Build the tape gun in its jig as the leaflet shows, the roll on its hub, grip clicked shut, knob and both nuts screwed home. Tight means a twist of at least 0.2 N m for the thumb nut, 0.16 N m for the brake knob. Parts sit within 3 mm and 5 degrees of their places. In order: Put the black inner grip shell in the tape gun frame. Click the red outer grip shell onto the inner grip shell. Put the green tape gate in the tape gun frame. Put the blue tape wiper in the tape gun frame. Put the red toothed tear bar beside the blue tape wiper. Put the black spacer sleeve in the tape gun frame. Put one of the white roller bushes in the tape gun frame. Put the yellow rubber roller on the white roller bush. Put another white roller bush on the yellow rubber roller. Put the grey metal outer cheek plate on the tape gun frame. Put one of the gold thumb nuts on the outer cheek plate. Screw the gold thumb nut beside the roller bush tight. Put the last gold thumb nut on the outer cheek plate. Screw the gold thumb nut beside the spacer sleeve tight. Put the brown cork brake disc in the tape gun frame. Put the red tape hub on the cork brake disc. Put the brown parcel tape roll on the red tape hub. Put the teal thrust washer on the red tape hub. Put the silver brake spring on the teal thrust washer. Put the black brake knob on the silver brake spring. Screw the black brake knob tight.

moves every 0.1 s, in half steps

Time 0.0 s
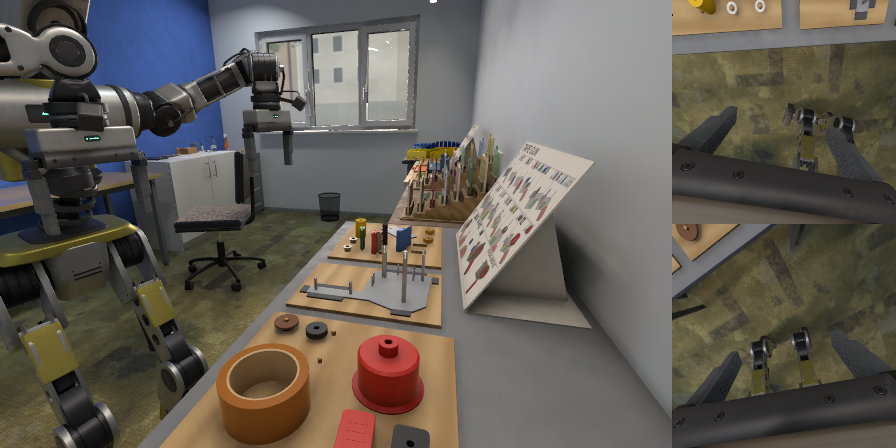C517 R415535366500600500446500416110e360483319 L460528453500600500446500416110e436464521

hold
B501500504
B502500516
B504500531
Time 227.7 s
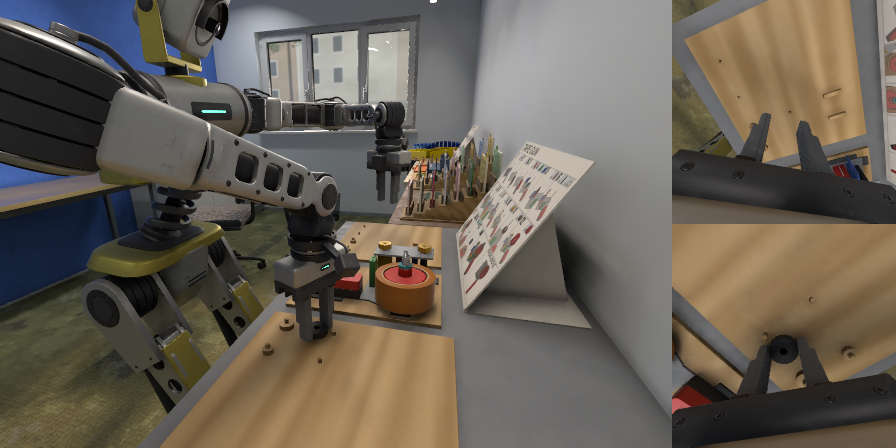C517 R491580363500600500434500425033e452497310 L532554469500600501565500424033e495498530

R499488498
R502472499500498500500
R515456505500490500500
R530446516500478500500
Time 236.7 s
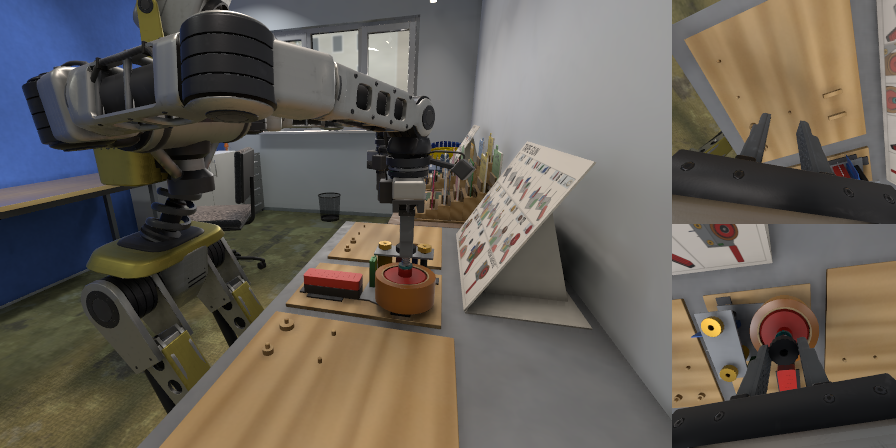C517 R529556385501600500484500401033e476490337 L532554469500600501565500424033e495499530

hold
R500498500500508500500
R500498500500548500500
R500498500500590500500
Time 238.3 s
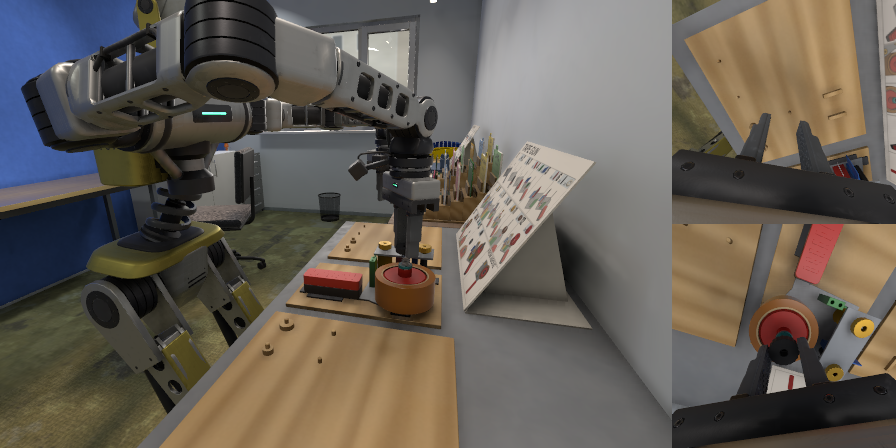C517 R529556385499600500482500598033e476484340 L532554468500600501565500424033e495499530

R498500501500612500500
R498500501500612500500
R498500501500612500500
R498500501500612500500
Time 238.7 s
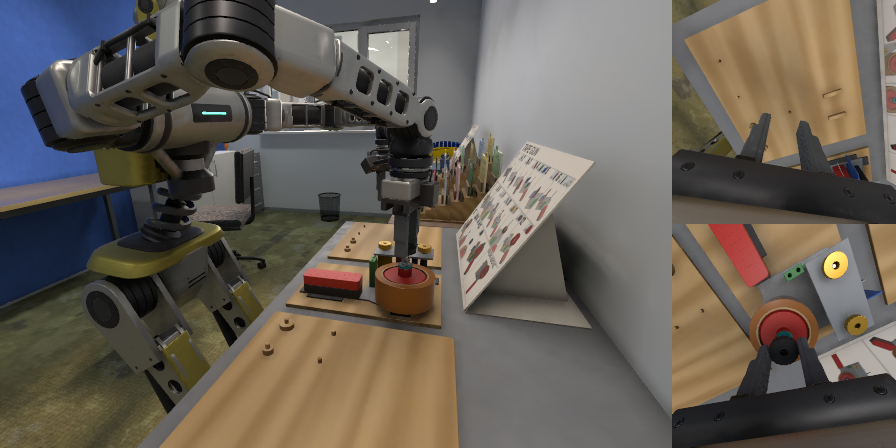C517 R529557385499600500563500578033e476481341 L532554469500600501565500424033e495499530

R498500501500612500500
R500500503500612500500e498478510
R500500503500612500500
R500500503500612500500
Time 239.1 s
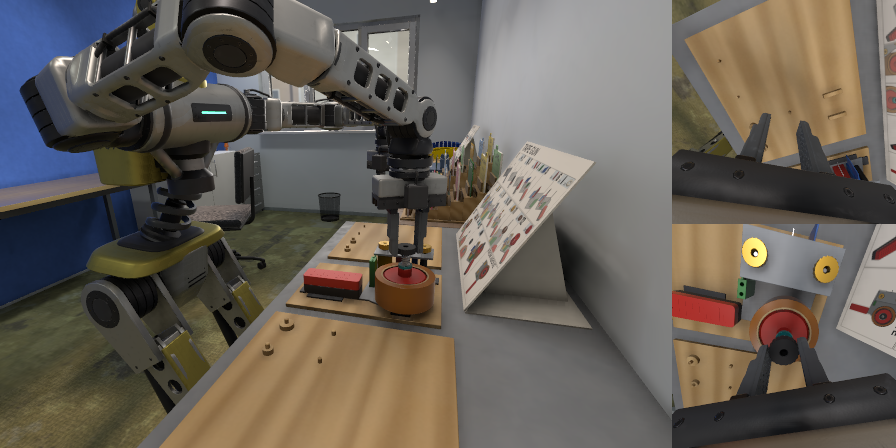C517 R529557385500600501600500504033e476477343 L532554469500600501565500424033e495499530

R500500503500612500500
R501500502500606500500
R501500502500566500500
hold
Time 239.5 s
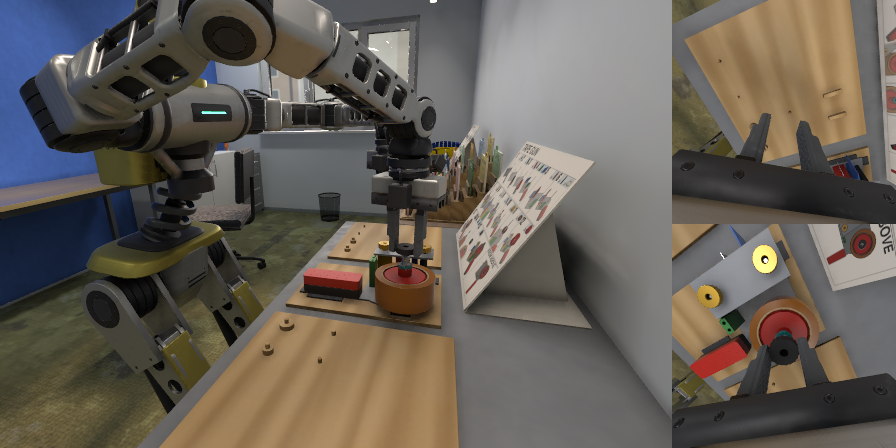C517 R529557385500600501584500446033e476474344 L532554469500600501565500424033e495499530

hold
R501500502500500500500
hold
R501500502500500500514
R501500502500498500509
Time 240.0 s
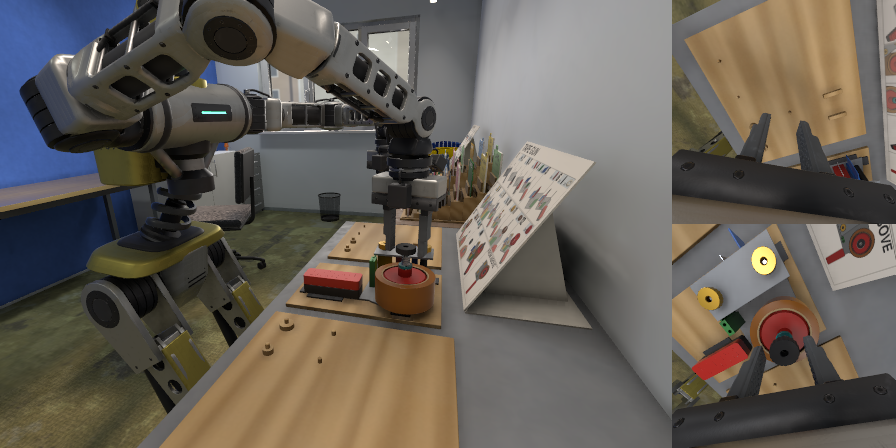C517 R529557386500600501584500446047e476474345 L532554469500600501565500424033e495499530

R500500500500490500500
R499500498500452500500
R500500497500412500500
R502500499500392500500
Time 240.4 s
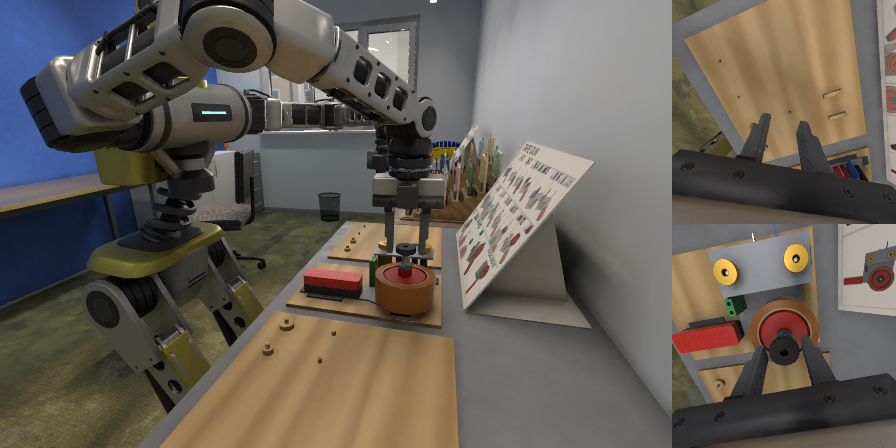C517 R529557385500600501599500488042e476476343 L532554469500600501565500424033e495499530

R500500500500388500500
R500500500500388500500
R500500500500388500500
R500500500500388500500
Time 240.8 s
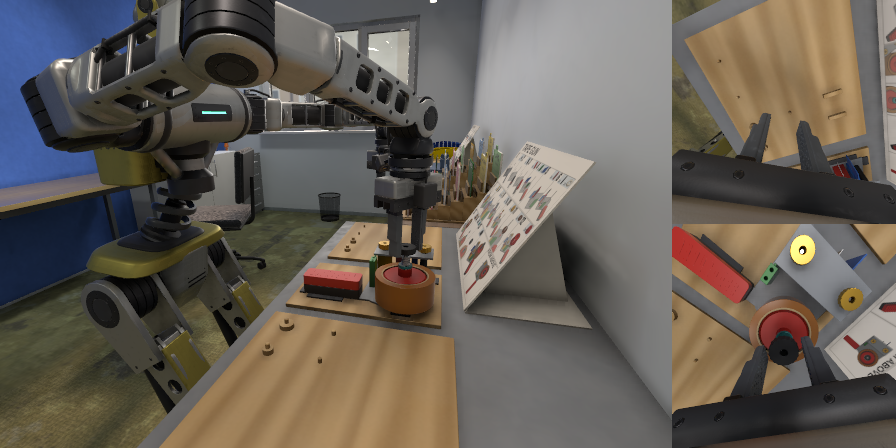C517 R529556386499600500574500567042e476480341 L532554469500600501565500424033e495499530

R500500500502388499500e500510494
R500500500502388499500
R500500500500388500500
R500500500500388500500
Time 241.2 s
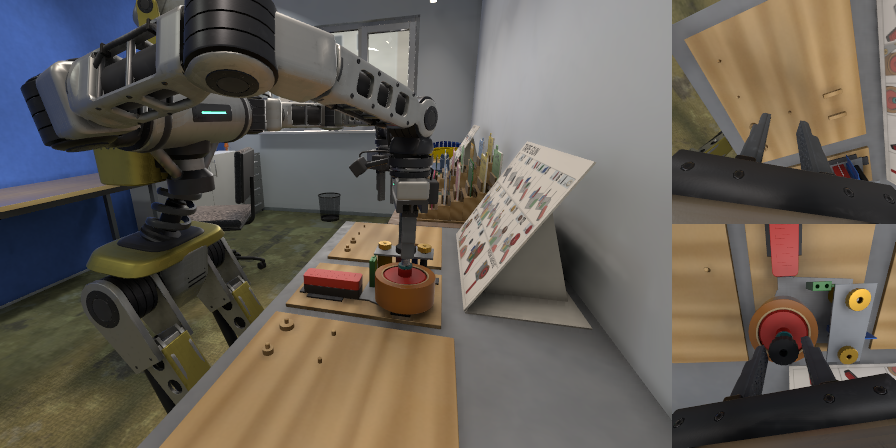C517 R529557386499600500498500600042e476483340 L532554469500600501565500424033e495499530

R500500500500388500500
R500500500500388500500
R500502500500388500500
R500500500500388500500e499502498
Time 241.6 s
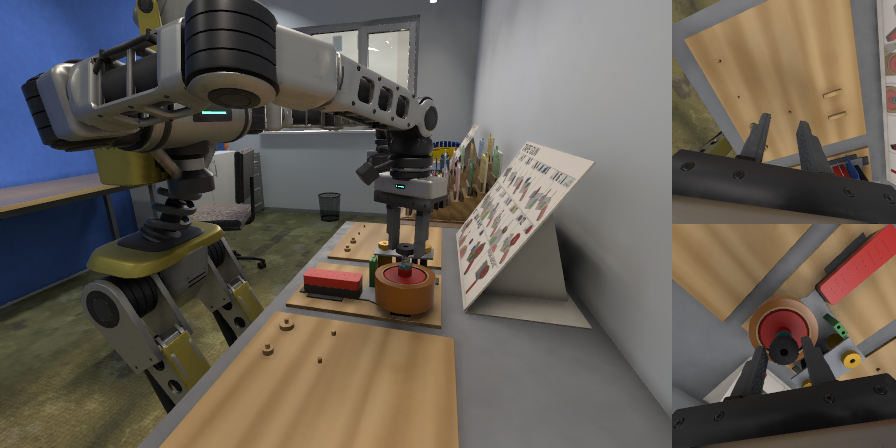C517 R529557386499600500431500572042e476486339 L532554469500600501565500424033e495499530

R500500500500386500500
R500500500500386500500
R500500500500388500500
R500500500500388500500
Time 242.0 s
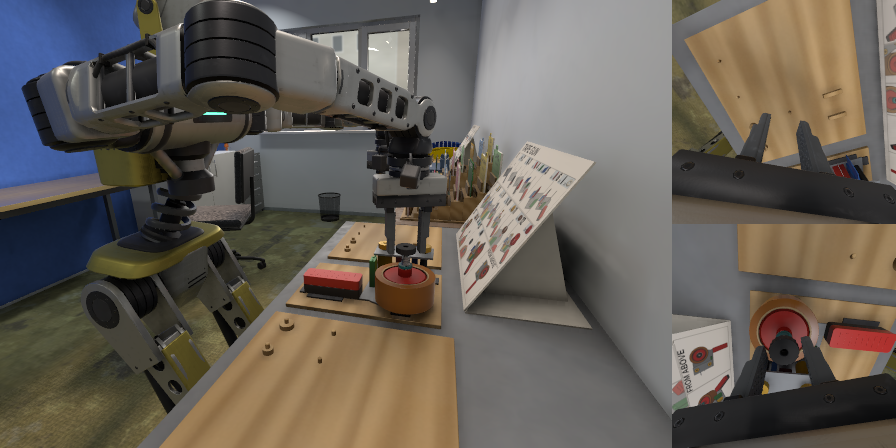C517 R529556386500600499400500494042e476487339 L532554469500600501565500424033e495499530

R500500500500388500500
R500500500500388500500
R502500499500388500500
R502500499500388500500e499504496
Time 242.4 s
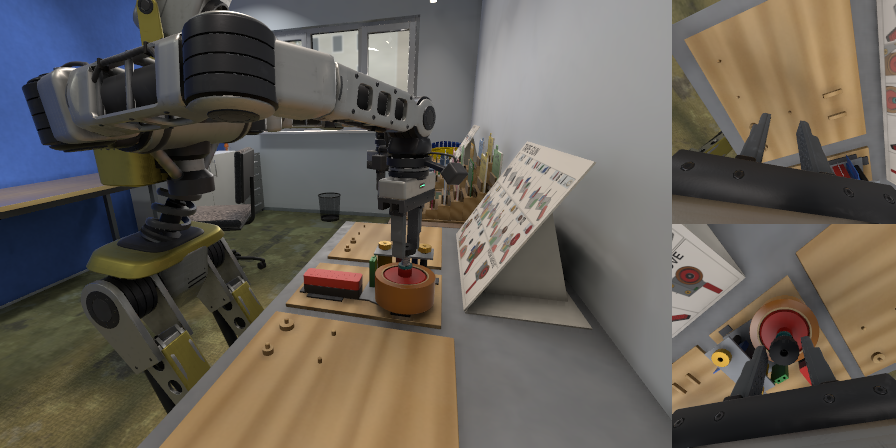C517 R529557385501600500447500415042e476490338 L532554469500600501565500424033e495499530

R500500500500388500500
R500500500500388500500
R499502498500394500500
R500500500500424500500
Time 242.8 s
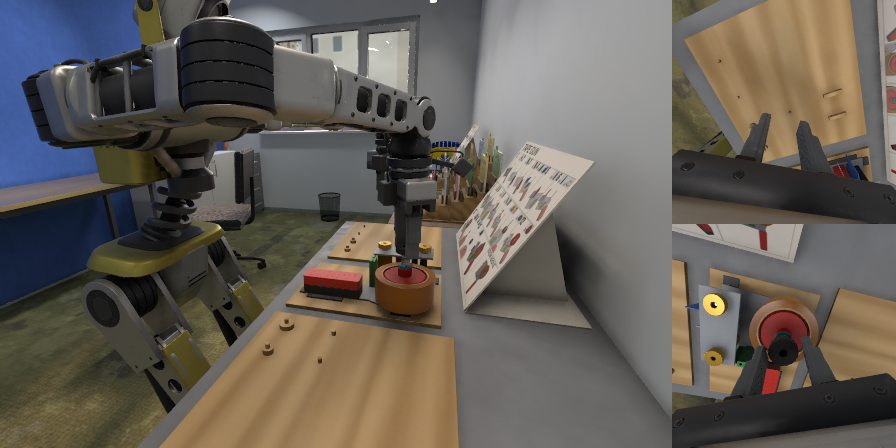C517 R529557385501600500524500403042e476491337 L532554469500600501565501424033e495498530

R500498500500458500460
R501498502500482500460
R500500500500496500465
R500500500500500500500
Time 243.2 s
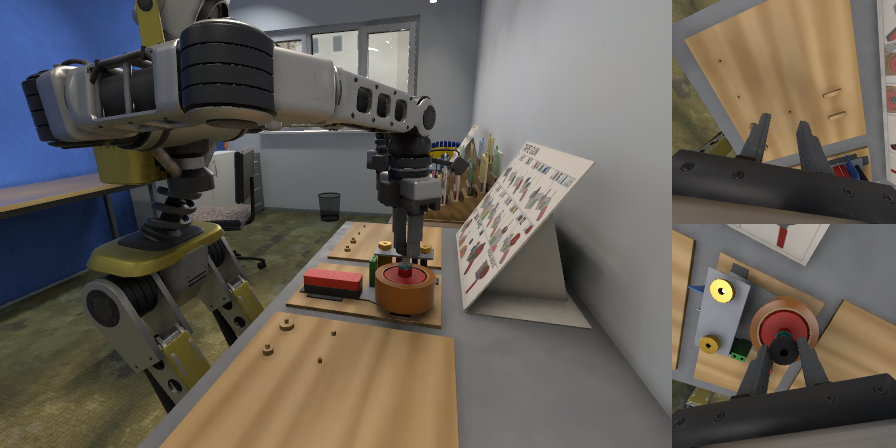C517 R529556385501600501536500407033e476491337 L532554469500600501565500424033e495498530

R500500500500508500500
R500500500500548500500
R500500500500592500500e501490504
R500502500500610500500
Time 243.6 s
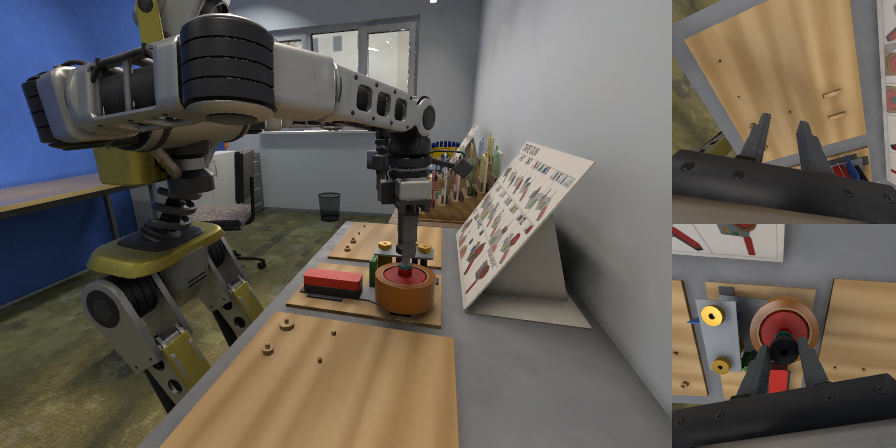C517 R529556385501600500501500400033e476490337 L532554469500600501565500424033e495499530

R500502500500614500500
R500502500500614500500
R500502500501614502500
R498502501501614502500e501490504
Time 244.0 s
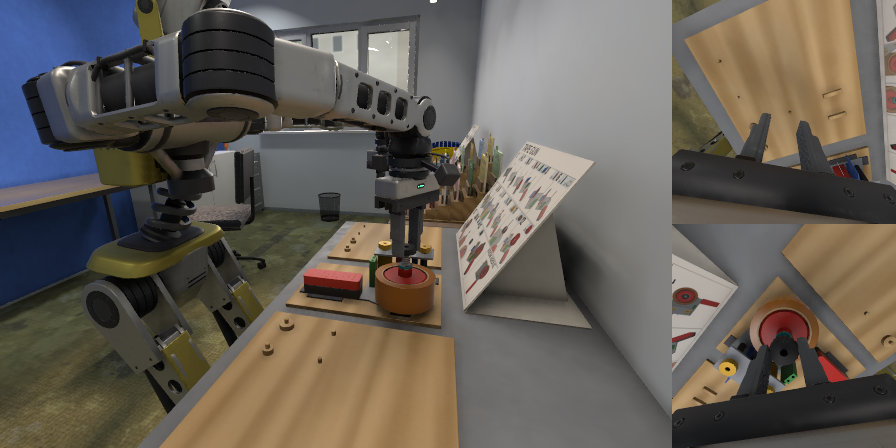C517 R529556385500600500418500443033e476489338 L532554469500600501565500424033e495499530

R498502501500616500500
R498502501500616500500
R498502501500614500500
R500502503500614500500
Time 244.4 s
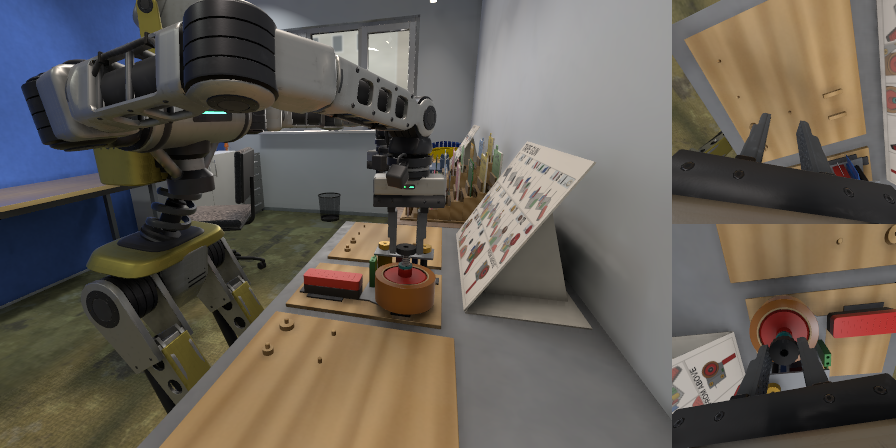C517 R529556385500600499401500515033e476487338 L532554469500600501565500424033e495499530

R500502503500614500500e500486506
R500502503500614500500
R500502503500614500500
R500502503500614500500
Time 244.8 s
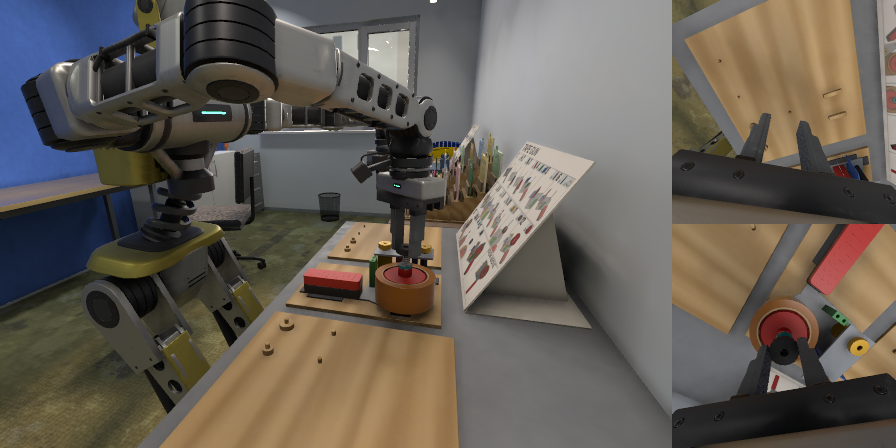C517 R529557385499600499458500591033e476484340 L532554469500600501565500424033e495499530

R501502502500614500500
R501502502500614500500
R501502502500614500500
R501502502500614500500e498480507
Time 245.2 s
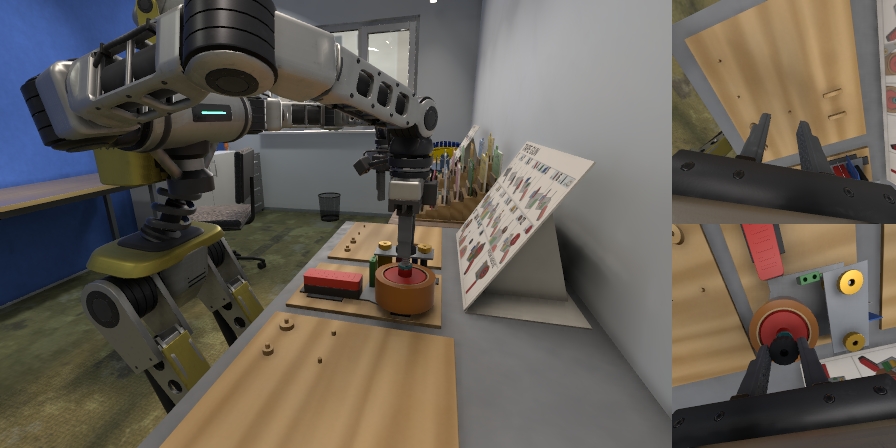C517 R529557385499600500542500591033e476483340 L532554469500600501565500424033e495499530

R501502502500616500500
R501502502500616500500
R501502502500614500500
R501502502500614500500
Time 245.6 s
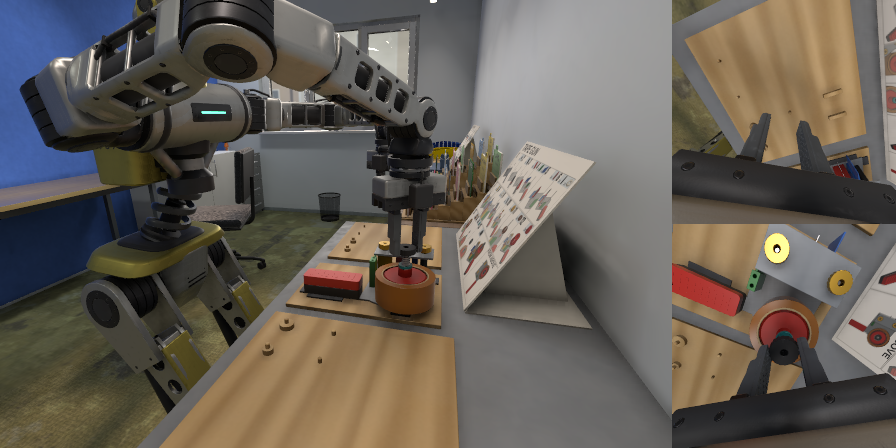C517 R529557385500600501596500526033e476479342 L532554469500600501565500424033e495499530

R501502502500614500500
R500502500500614500500
R500502500500606500500
R500502500500566500500
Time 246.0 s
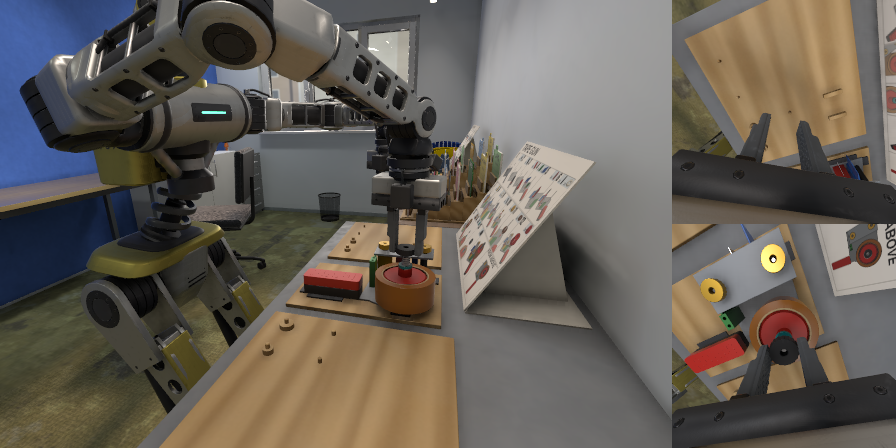C517 R529557385500600501586500450033e476475344 L532554469500600501565500424033e495499530

R500502500500524500500
hold
hold
R500502500500498500514
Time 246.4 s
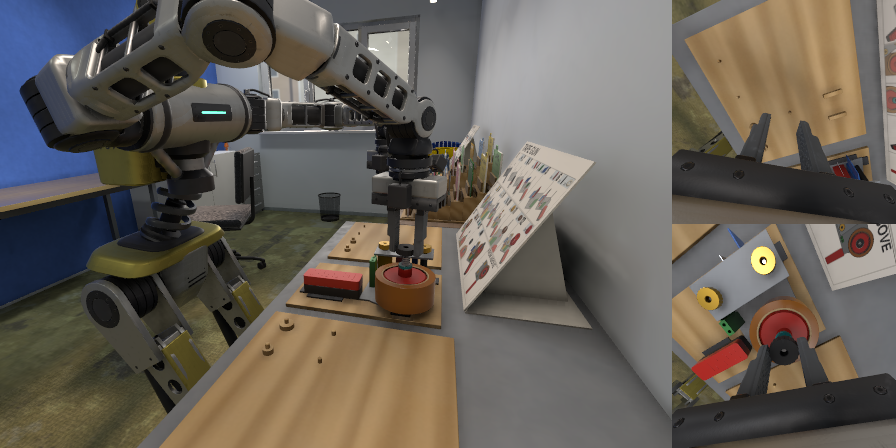C517 R529557385500600501584500445033e476475344 L532554469500600501565500424033e495499530

R500502500500498500509
hold
hold
R500498500500492500500
